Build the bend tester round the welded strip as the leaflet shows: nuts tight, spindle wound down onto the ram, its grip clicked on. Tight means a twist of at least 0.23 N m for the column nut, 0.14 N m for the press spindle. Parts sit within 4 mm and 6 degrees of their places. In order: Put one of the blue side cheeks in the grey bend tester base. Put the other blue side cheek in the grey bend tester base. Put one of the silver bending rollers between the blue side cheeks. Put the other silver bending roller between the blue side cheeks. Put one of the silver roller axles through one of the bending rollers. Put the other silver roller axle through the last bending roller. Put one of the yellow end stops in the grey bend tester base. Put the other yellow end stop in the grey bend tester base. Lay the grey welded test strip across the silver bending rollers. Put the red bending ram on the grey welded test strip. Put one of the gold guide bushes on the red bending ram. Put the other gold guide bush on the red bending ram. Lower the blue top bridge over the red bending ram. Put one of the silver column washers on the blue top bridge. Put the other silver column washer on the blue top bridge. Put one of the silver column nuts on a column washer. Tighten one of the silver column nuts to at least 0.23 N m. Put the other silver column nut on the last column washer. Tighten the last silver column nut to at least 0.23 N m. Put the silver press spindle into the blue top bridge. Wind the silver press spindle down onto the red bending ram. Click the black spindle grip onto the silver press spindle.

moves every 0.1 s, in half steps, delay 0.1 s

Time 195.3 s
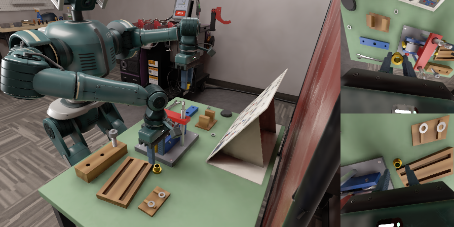C529 R486616386501600500447500415042e419539362 L513577440498600500449499414029e518535515

L501472442
L497478440
L495488440
L491498440
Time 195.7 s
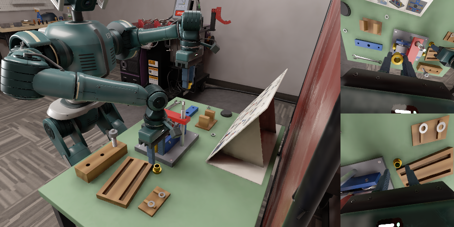C529 R486616386501600500447500415042e419539362 L512572427498600500449499414029e514532502

L485506443
L484510451
L488512458
L493510470
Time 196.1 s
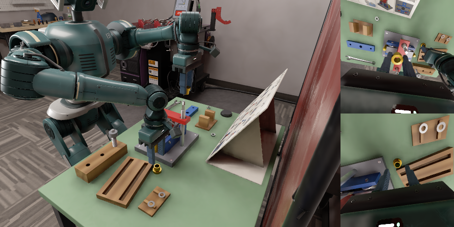C529 R486616386501600500447500415042e419539362 L509573415498600500449499414029e510532491

L493506480
L495502488
L498502494
hold
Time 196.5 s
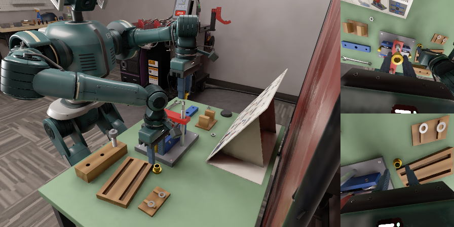C529 R486616386501600500447500415042e419539362 L508574411498600500449499414029e509532488

L500500498
hold
hold
hold
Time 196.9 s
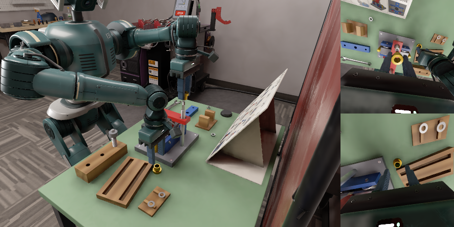C529 R486616386501600500447500415042e419539362 L508575411498600500449499414029e508532488

L500504500
L500508500
L500514500
L500518500
L500522500
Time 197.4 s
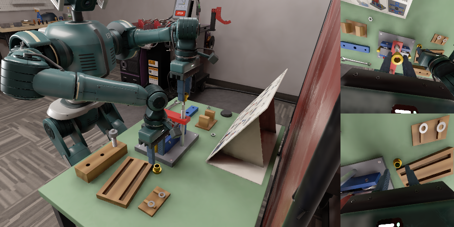C529 R486616386501600500447500415042e419539362 L508577411498600499449499414029e509534488

L500524500
L500522500
L500518500
L500514500
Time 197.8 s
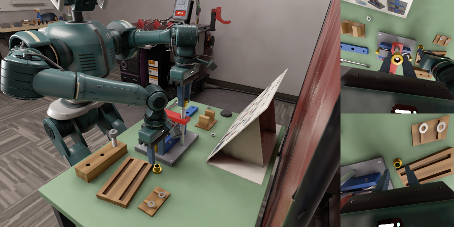C529 R486616386501600500447500415042e419539362 L508582411498600499449499414029e510536488

L500510500
hold
L500502500
hold
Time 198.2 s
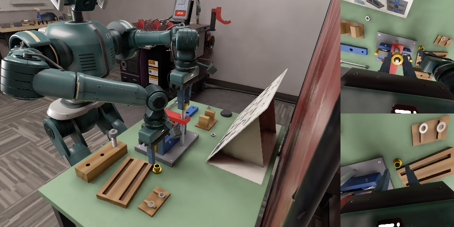C529 R486616386501600500447500415042e419539362 L508584411498600499449499414029e510537489

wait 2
L500502500
L500504500
L500508500
L500508500
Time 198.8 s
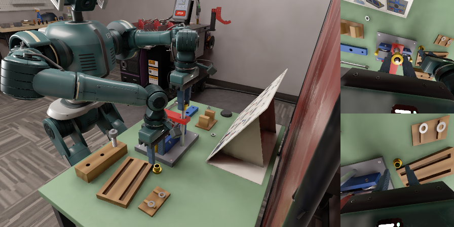C529 R486616386501600500447500415042e419539362 L508585411498600500449499414029e510538489

L500508500
L500508500
L500506500
L500504500
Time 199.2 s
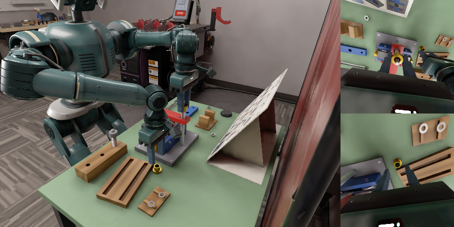C529 R486616386501600500447500415042e419539362 L508587411498600499449499414029e510538489

hold
hold
L500500500
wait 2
L500502500
L500506500
L500508500
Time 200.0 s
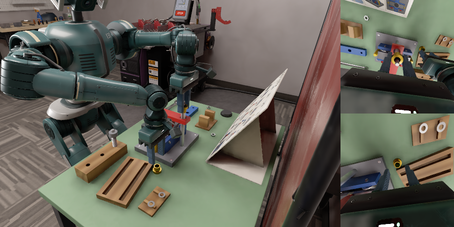C529 R486616386501600500447500415042e419539362 L508587411498600499449499414029e510539489

L500510500
L500514500
L500516500
L500512500
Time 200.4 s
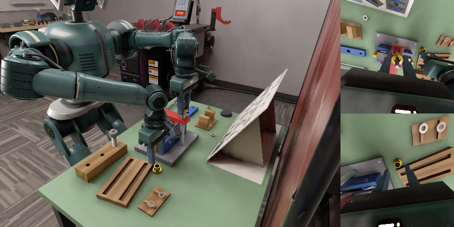C529 R486616386501600500447500415042e419539362 L508590411498600500449499414029e510540489

L500510500
L500508500
hold
L500502500
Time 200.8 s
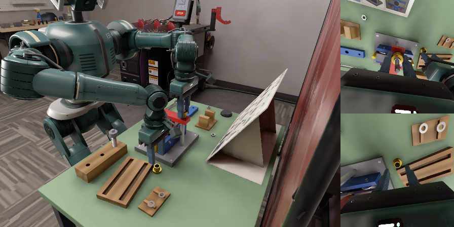C529 R486616386501600500447500415042e419539362 L508592411498600499449499414029e510541489

hold
hold
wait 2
L500502500
L500504500
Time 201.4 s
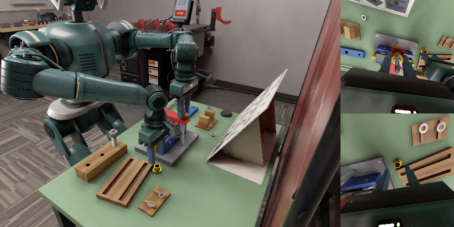C529 R486616386501600500447500415042e419539362 L508593411498600499449499414029e510541489

L500506500
L500506500
L500508500
L500510500
L500512500
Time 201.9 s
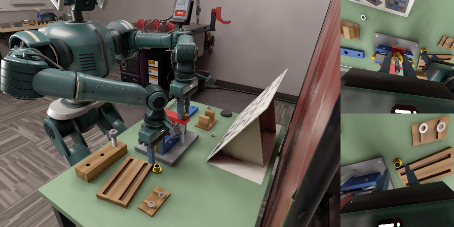C529 R486616386501600500447500415042e419539362 L508593411498600499449498414029e511542489

hold
L500512500
hold
L500502500
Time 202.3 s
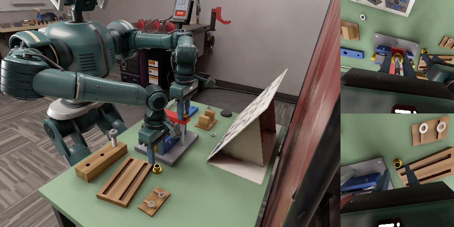C529 R486616386501600500447500415042e419539362 L508595411498600500449499414029e511542489

hold
hold
L500502500500500500514
L500500500500500500508
hold
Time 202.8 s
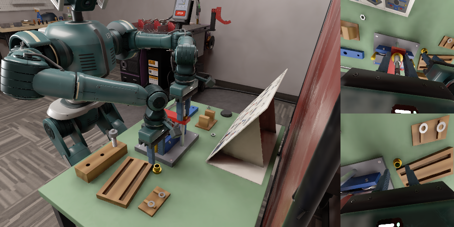C529 R486616386501600500447500415042e419539362 L508595411498600499449499414042e511543489

hold
hold
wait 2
R500504500 L500490500
R500508500500500500503 L500476500
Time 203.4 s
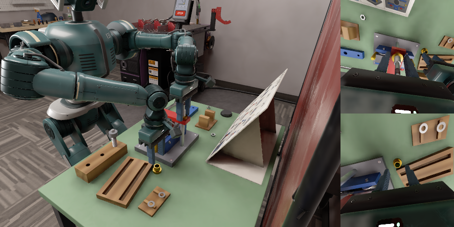C529 R486616386501600500447500415042e419539362 L508594411498600500449499414037e511543489

R500512500 L500462500
R500516498500500500496 L500454500
R500520498 L500444500
R500524500498500500494 L500440502500498502500
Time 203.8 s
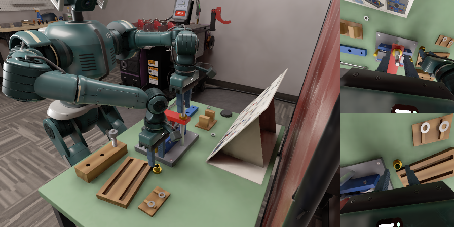C529 R486620386501600500447500415038e420541362 L508584411498600499449498414037e510537489

R500526500 L498446506498496506504
R500524500 L494456510497492512500
R500520500 L495468516497486518500
R502516500 L493478520495484522500
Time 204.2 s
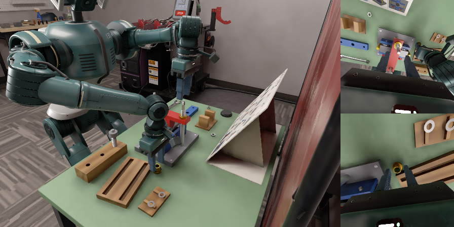C529 R486625386501600499447499415036e421543362 L507573413490599497455492411041e510534491

R502512498 L493484522495482524500
R500508498500500500503 L493486522495482526500
R500504500 L491486522495482526500
R500502500500500500497 L493484524495480526505
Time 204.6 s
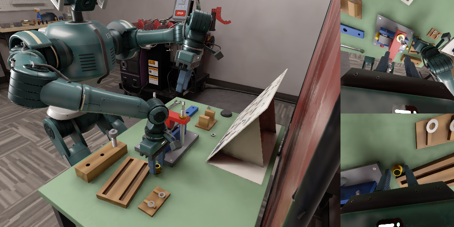C529 R486627386501600499447499415039e421544362 L506569418471595490471481406041e514537498

L493484524495482526500
R500502500 L493484522493482526500
L493484522493482526500
L493484522495482526500
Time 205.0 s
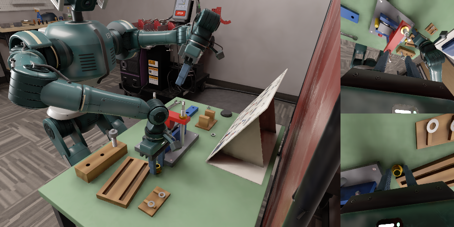C529 R486627386501600499447500415035e421544362 L505566422457588481487474404046e516540505

L493484520495482526500
L491484518493480528500
L491486516495480528500
L493488514495482526500
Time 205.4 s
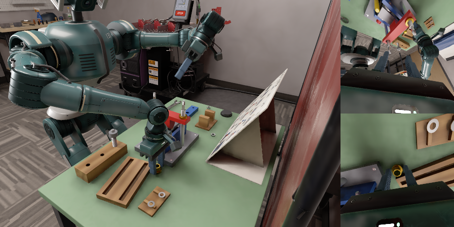C529 R486627386501600499447499415035e421544362 L503562427442575469510469405046e519546516

L492490510493482526500
L492492508493482526500
L490492506495482526500e500518538
L488492505495482526500
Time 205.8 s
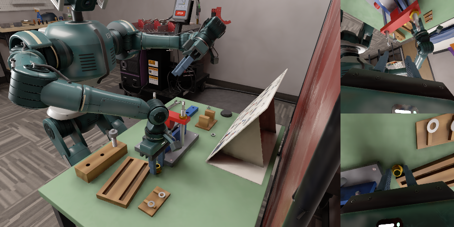C529 R486627386501600499447499415035e421544362 L502559429433561457530469410046e519551524

L490494502495482526500
L492494500493480526500
L490494500493480526500
L490494500495482526500
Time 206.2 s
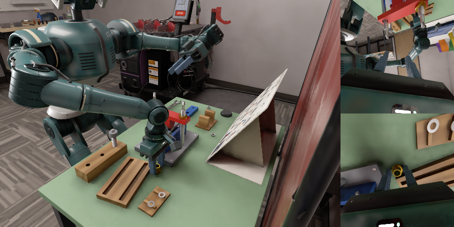C529 R486627386501600499447499415035e422544362 L500558430430545444549473417046e518556532

L492494500495482526500
L492494500493482526500
L492494500493482526500
L492494500495482526500
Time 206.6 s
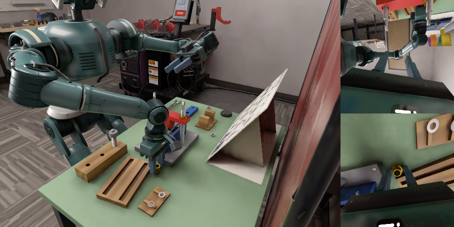C529 R486627386501600499447499415035e422544362 L499557430431528433565481426046e516562539

L492494500495482526500
L494496500493480526500
L494496500493480524500
L494496502495482524500
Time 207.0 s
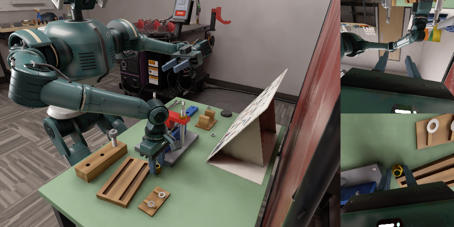C529 R486627386501600499447499415035e422544362 L498556430438512422578492437046e513567546

L494496502495484522500
L496496500495488518500
L498498500497492514500
L498500500498494510500
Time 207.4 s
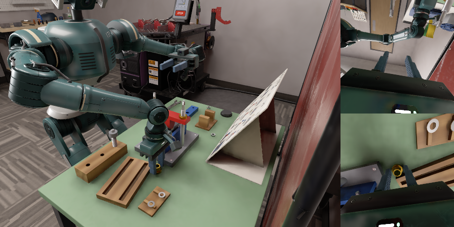C529 R486627386501600499447499415035e422544362 L497555430445501416584502445046e511570551

L500500500498496504500
L500500500498498502500
L500498500
hold
